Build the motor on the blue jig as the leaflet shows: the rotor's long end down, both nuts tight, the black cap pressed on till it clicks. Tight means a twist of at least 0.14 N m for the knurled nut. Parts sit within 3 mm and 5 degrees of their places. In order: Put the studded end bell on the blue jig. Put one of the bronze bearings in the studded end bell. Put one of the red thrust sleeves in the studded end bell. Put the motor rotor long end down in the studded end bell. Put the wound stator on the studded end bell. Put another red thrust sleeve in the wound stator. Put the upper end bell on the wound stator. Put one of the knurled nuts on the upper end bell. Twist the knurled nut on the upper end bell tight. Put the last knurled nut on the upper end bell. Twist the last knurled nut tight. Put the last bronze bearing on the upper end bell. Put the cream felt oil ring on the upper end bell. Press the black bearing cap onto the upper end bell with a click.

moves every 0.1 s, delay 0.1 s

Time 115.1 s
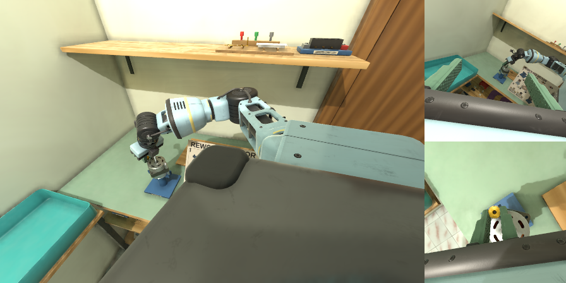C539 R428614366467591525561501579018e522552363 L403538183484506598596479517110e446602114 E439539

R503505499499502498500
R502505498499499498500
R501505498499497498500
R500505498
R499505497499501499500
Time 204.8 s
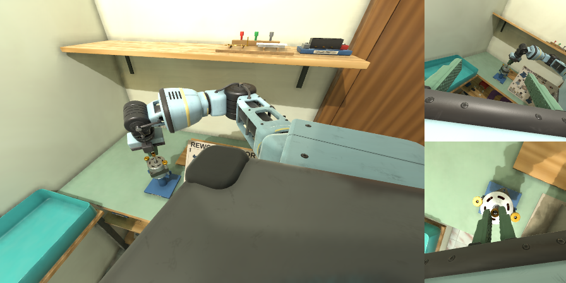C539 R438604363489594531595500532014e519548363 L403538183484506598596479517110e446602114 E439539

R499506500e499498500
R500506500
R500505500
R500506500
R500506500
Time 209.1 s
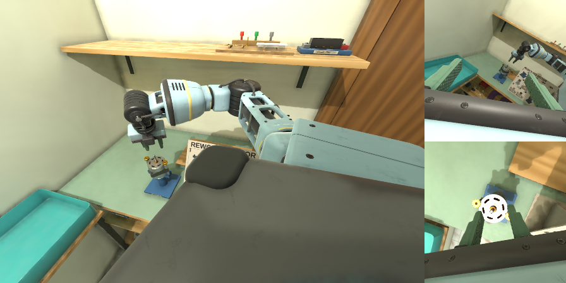C539 R444595366491594532597500526042e526545364 L403538183484506598596479517110e446602114 E439539

R545496526500511500500
R548501528500511500500
R548505529500512499500
R547509527500512499500
R547511527501512500500
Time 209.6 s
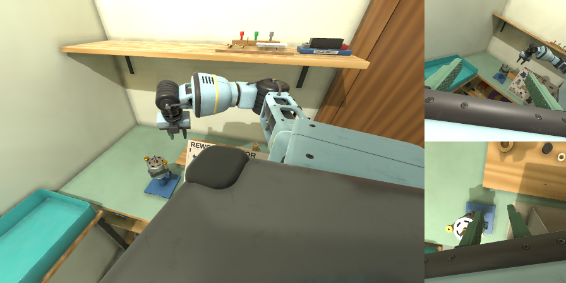C539 R468595380498594533600500505042e548546362 L403538183484506598596479517110e446602114 E439539

R546512527501512500500
R546513526500512500500
R545515525500512500500
R545518525500512499500
R543521525500511499500
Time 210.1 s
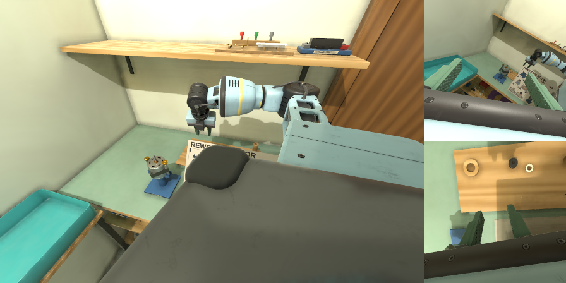C539 R493602394505594533598500483042e566546357 L403538183484506598596479517110e446602114 E439539

R543523525501511500500
R541526523501510500500
R539529522500509500500
R536535521500509500500e508504495 Le500500500
R531540519501508500500
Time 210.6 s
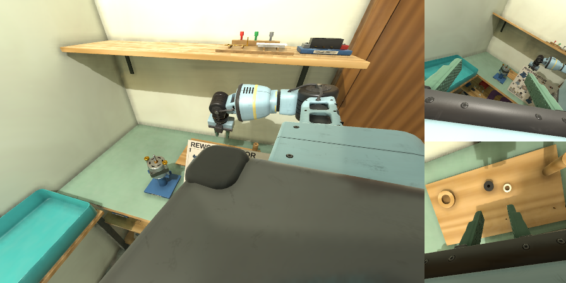C539 R515616407512594531593500464042e574547353 L403538183484506598596479517110e446602114 E439539

R522543515501506500500
R516543509500505500500
R507536505500503500500
R503526502500502500500
R500513500
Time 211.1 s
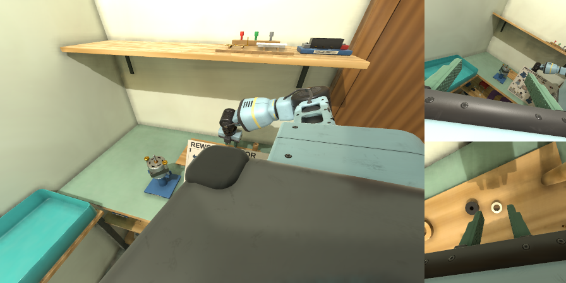C539 R524638412515594530589500455042e569549355 L403538183484506598596479517110e446602114 E439539

hold
hold
R499510500
R499519500
R499523500
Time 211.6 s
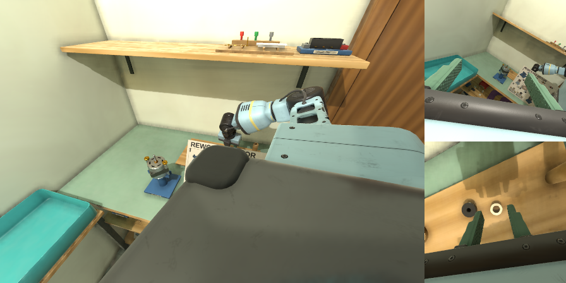C539 R524642413515594530589500455042e567550356 L403538183484506598596479517110e446602114 E439539

R499522500
R500519500
R500513500
R500507500
hold
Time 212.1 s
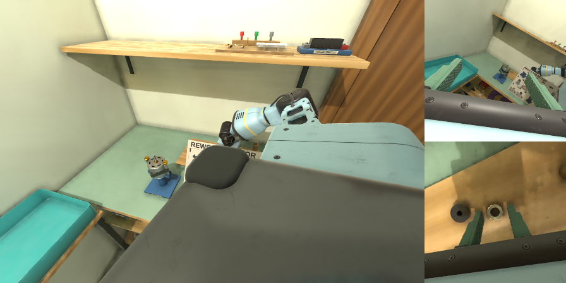C539 R524652413515594530589500455042e563552358 L403538183484506598596479517110e446602114 E439539

hold
hold
R500500500500500500474
hold
hold
hold
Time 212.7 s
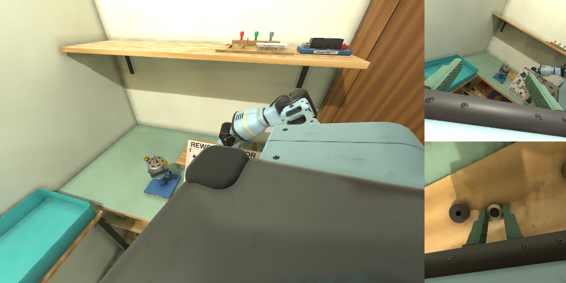C539 R524652412515594530589500455025e562553358 L403538183484506598596479517110e446602114 E439539

hold
hold
R500493500
R500481500
R499466499500499500500
R499455498500498500500
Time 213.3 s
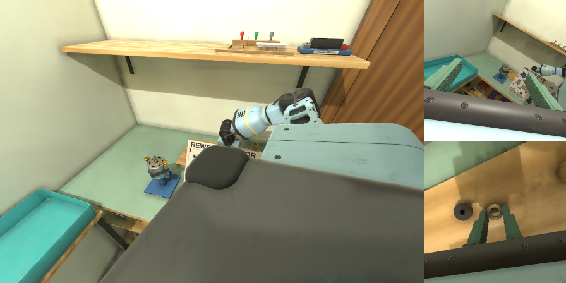C539 R524644412515594531589500455025e567550356 L403538183484506598596479517110e446602114 E439539

R497449497500497500500
R494447496500497500500
R490448494500496500500
R485451492500494500500e509498496
R479454488500493499500e503501499
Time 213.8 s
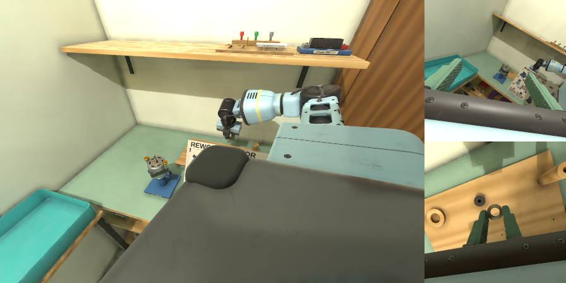C539 R520617409512594532593501462025e576546351 L403538183484506598596479517110e446602114 E439539

R472457484500491499500
R466463481500489500500
R462470479499488500500
R458476476499487500500
R455482474500485500500
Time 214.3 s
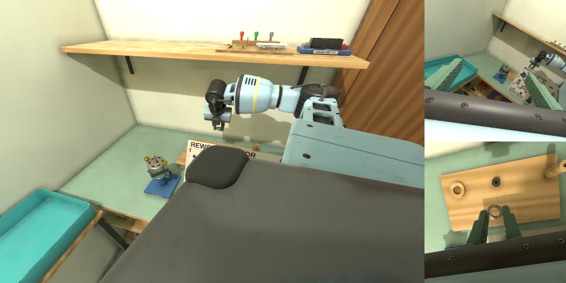C539 R501598399506594534598500482025e570546354 L403538183484506598596479517110e446602114 E439539

R454488473500484500500
R453492473500484500500
R452496473500484500500
R451500473500483500500
R452503473499483500500e466498509
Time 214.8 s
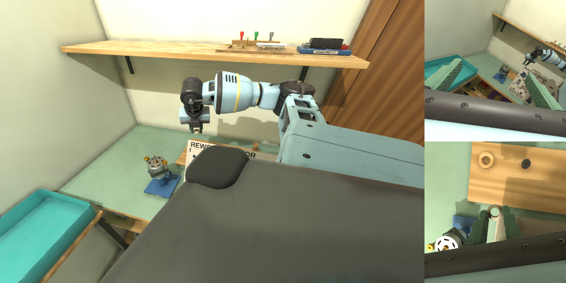C539 R476594385496594534599500512025e555546361 L403538183484506598596479517110e446602114 E439539

R452505472499483501500e465497508
R452506472500484501500
R453509472500484500500
R454507473500485500500
R456512473500485500500
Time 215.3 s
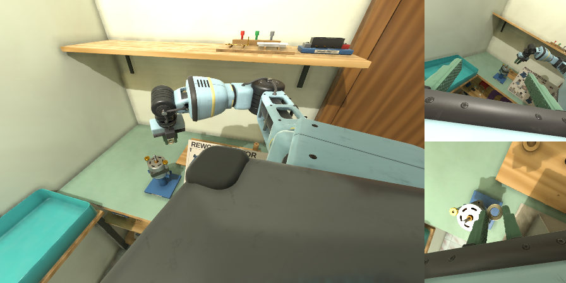C539 R450597369486594531591500541025e534545364 L403538183484506598596479517110e446602114 E439539

R463512478500487501500
R475512486500490501500
R487509493500493501500
hold
R500501500
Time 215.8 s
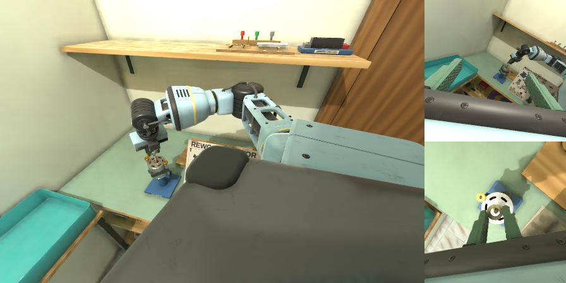C539 R438602362480594528583500556025e525548363 L403538183484506598596479517110e446602114 E439539

hold
R500500500
R500501500
R500503500
R500505500
R500506500
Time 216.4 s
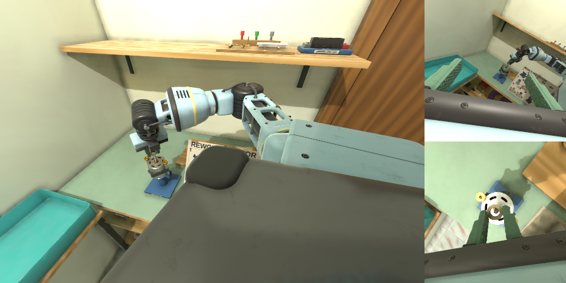C539 R438604363480594528583500556025e525548363 L403538183484506598596479517110e446602114 E439539

R500506500
R500505500
R500505500
R501506500
R501506500
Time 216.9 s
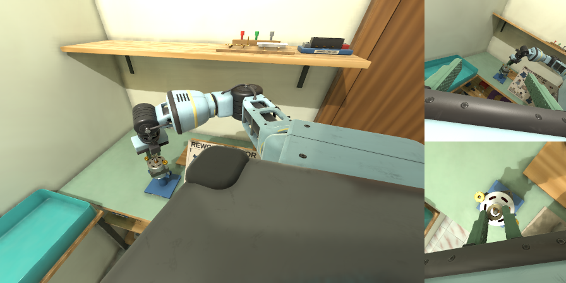C539 R438607362480594528583500556025e525549363 L403538183484506598596479517110e446602114 E439539

R500506500
R500506500
R500506500
R500506500
R500506500
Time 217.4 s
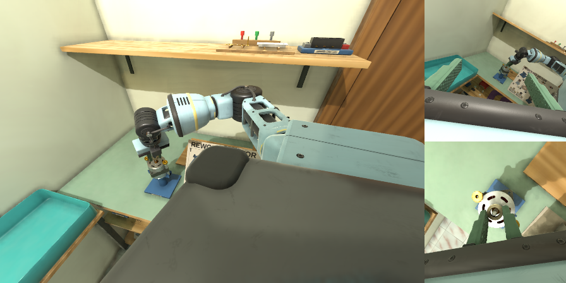C539 R439610362480594528583501556025e524551363 L403538183484506598596479517110e446602114 E439539

R500506500
R500505500
hold
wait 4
R500501500
R500503500
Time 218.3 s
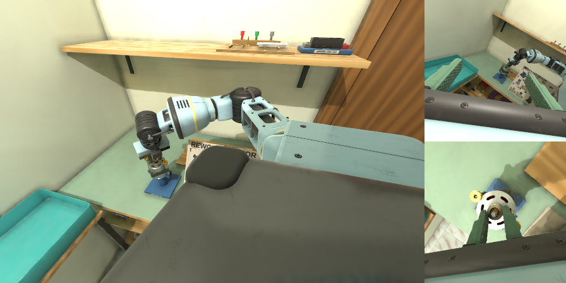C539 R439612362480594528583501556025e524551363 L403538183484506598596479517110e446602114 E439539

R500505500
R500506500e498498499
R500506500
R500505500
R501507499
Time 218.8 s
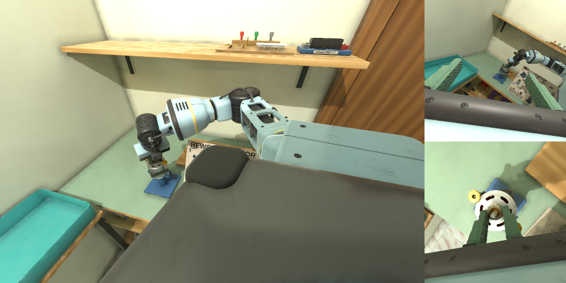C539 R438615363480594528583501556025e523552363 L403538183484506598596479517110e446603114 E439539

R500505500
R500500500
hold
hold
hold
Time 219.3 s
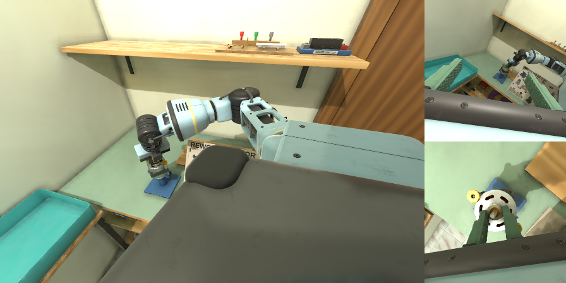C539 R438615363481594528583500556025e524552363 L403538183484506598596479517110e446603114 E439539

hold
hold
R500500500500500500523
hold
hold
hold
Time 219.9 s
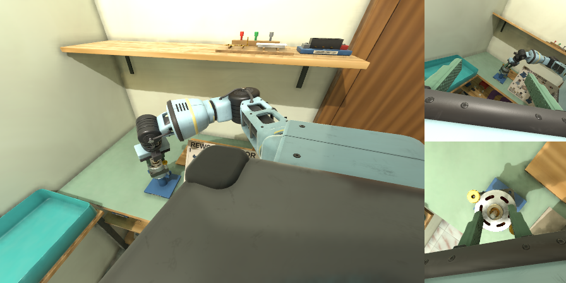C539 R438615363480594528583500556048e524552363 L403538183484506598596479517110e446603114 E439539

R500498500
R500488500
R500475500
R501466500500501500500
R503463502500503500500
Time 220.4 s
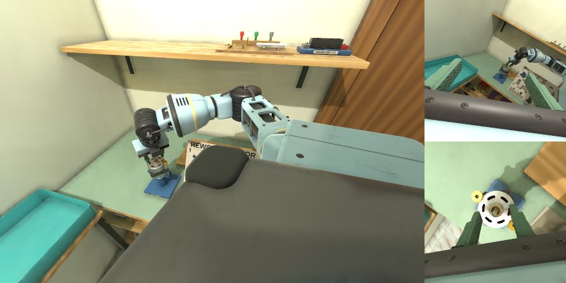C539 R438606363480594529583501555048e524549363 L403538183484506598596479517110e446603114 E439539

R508469506500505499500
R515477512500507499500
R525484520500509500500
R534488528500512500500
R540495533500514500500
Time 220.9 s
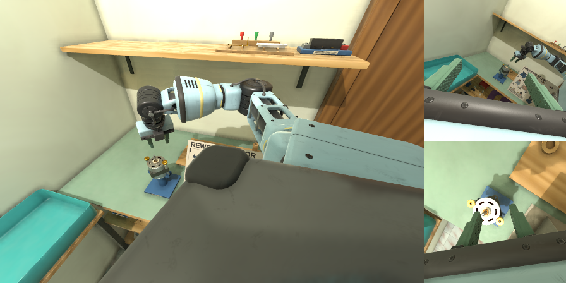C539 R449594371485594531591500542048e534545364 L403538183484506598596479517110e446603114 E439539

R542501535500515500500e536498498
R543506536501516500500e534498496
R543508535501516500500
R542511534500515500500
R541516534500515499500
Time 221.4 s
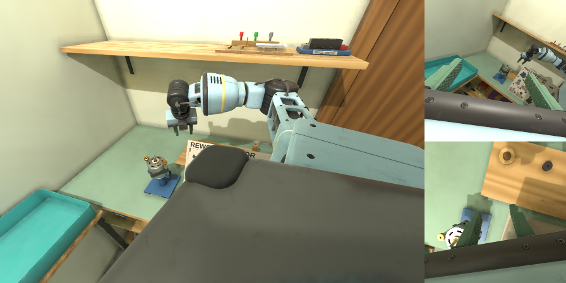C539 R471597390494594534599501515048e551546362 L402539183484506598596479517110e446603115 E439539

R540516534501516500500
R540517533501515500500
R540519531500514500500
R539522530500514500500
R537526529501514500500
